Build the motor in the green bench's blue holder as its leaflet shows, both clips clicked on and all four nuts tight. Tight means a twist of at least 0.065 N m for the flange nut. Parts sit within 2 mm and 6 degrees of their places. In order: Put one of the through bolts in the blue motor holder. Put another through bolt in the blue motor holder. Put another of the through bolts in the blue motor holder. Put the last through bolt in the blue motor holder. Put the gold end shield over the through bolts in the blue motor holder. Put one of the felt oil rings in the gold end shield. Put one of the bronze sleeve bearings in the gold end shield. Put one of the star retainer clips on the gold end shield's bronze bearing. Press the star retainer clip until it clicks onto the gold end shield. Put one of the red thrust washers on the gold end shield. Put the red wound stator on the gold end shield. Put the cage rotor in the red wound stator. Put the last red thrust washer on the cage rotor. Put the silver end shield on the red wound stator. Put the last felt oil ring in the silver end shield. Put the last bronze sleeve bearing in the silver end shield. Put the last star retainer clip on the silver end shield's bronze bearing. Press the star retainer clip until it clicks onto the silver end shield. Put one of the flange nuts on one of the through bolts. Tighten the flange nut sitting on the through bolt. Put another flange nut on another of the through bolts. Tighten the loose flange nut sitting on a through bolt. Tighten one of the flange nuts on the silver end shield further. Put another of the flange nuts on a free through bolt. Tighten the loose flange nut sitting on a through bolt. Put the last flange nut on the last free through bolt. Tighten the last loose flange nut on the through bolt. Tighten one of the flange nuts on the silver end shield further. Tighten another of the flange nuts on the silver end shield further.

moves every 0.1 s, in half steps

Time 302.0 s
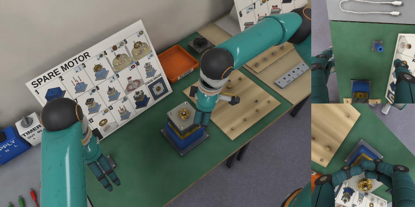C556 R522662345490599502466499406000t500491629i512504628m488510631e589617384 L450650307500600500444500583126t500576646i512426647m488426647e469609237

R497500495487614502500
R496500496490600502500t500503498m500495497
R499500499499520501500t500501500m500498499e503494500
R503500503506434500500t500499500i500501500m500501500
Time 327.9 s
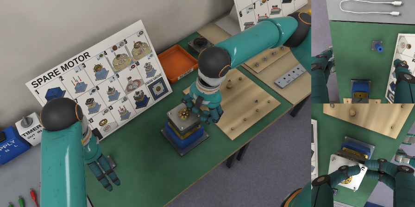C556 R521662347490599502586509449008t500487629i512512630m488513631e588621384 L450650307500600500444500583126t500576646i512426647m488426647e469609237

R499500501503476500500
hold
hold
R500500500501492501500t500501500m500499499
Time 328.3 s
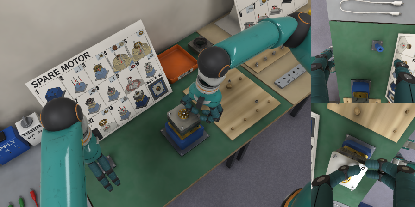C556 R521662347490599502588510454008t500487629i512512630m488513631e588621384 L450650307500600500444500583126t500576646i512426647m488426647e469609237

R501500501501486501500t500504500i500496500m500495500
R501500501501490501500t500505500i500495500m500495500
R500500500500496500500i500495500m500495500
Rt500499500i500495500m500495500
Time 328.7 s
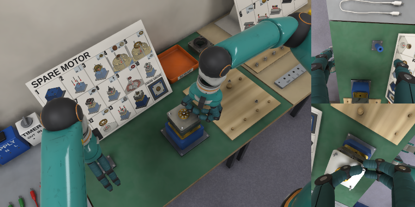C556 R521662347489599502591510460001t500490630i512507631m488509631e589621385 L450650307500600500444500583126t500576646i512426647m488426647e469609237

Rt500501498i500499499m500498498
Rt500505496i500498498m500495497
Rt500510493i500496496m500494495
Rm500493495
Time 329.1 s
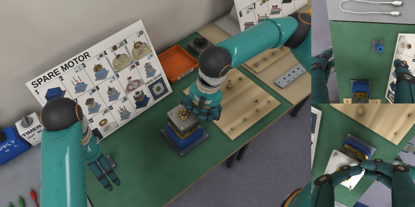C556 R521662347490599502591510460000t500490629i512504628m488509631e589621385 L450650308500600500444500583126t500576646i512426647m488426647e469609237

R500500500500506500500t500510494i500496498m500491495
R501500499497534500500m500490495
R503500497493564502500
R503500497492578503500m500489494
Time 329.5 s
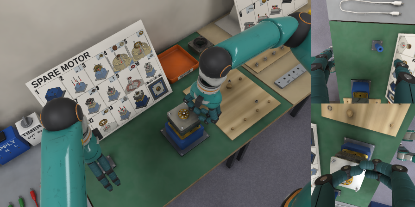C556 R522662346489599502573509433000t500491629i512502627m488510631e589621385 L450650308500600500444500583126t500576646i512426647m488426647e469609237

R503500497492580500500e506488500
R501500496492580500500
R501500496492582500500
R501500496490582502500
